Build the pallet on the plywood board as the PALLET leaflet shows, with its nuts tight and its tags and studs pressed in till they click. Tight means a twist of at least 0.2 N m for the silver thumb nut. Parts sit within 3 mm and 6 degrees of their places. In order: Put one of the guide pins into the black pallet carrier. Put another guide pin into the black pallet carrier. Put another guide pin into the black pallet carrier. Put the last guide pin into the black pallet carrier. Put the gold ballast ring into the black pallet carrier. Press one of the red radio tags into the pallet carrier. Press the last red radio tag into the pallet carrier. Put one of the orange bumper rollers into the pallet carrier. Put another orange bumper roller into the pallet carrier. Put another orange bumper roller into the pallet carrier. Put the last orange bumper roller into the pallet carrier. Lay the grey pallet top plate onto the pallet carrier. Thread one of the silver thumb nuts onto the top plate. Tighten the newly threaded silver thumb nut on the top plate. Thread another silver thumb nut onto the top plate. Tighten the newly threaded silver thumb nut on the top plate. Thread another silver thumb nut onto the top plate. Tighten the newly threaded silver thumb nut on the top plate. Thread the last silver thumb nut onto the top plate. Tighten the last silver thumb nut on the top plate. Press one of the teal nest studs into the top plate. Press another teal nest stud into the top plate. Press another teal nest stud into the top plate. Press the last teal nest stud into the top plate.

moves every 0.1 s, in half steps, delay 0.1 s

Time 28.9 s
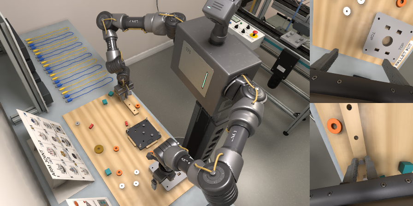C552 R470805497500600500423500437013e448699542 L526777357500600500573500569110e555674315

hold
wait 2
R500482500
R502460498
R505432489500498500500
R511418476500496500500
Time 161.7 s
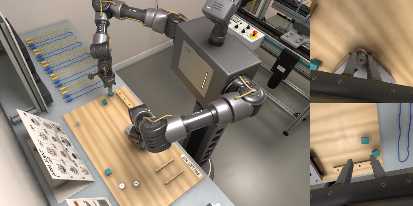C552 R448776488499600500439500579042e445675540 L498799412499600500407499537025e512692365

hold
hold
hold
hold
L500492498
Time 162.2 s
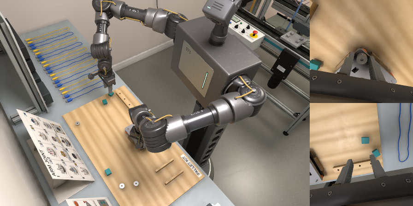C552 R448776488499600500439500579042e445675540 L499799412499600500407499538036e512692365

L499476496500498500500
L499466482500490500500
L498468460500478500500
L497478440500470500503
L494490430500466500500
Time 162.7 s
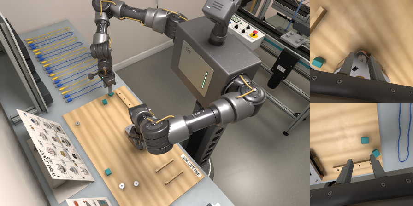C552 R448776489499600500439500579042e445675540 L498792405499600500403499526036e514687358

L493498426502464500503
L496500428502462500500
L496500430500462500500
L496500430500464498500
L496500430500464498500
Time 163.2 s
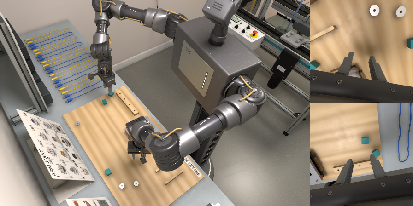C552 R448776488499600500439500579042e445675540 L497792387500600500400500493039e522687344

L496500428500464500503
L496500428498462500504
L494500428500464500500
L494506430500464500500
L496518434500466500500
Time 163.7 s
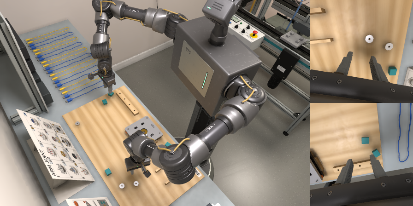C552 R448776488499600500439500579042e445675540 L495793369500600500408500462043e531687334

L499530450500474500500
L498538474
L499532492498496502500
L500516500
hold
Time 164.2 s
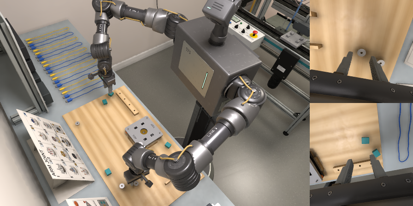C552 R448776488499600500439500579042e445675540 L495800362500600500413500451043e533692332

L500500500500500500500
hold
hold
L498510500
L498522502
